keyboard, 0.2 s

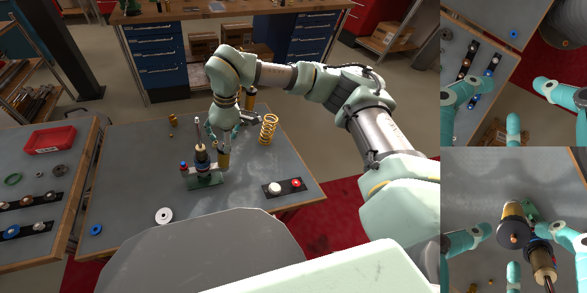R 14 434 387, 0 100 -1, -81 0 -59, 57, tips 0 -37 146, 32 18 146, -32 19 146. L -438 234 137, 0 100 0, 96 0 -28, 52, tips 0 34 147, 29 -17 147, -29 -17 146. Base. Head -13 50. Camera 1364, 0 77 64, 100 0 0

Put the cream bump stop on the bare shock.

R> a9 r8 w21 e1 x1 L> x1
